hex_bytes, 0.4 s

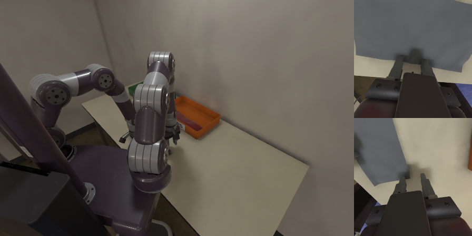R -51 705 653, 0 100 -1, 83 1 56, 41. L -238 746 664, 0 100 0, 62 0 -79, 48. Base. Camera 760, -2 62 78, 100 3 0

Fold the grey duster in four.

86582F7EC7F780C45E86C8008008008008008007D1800800800
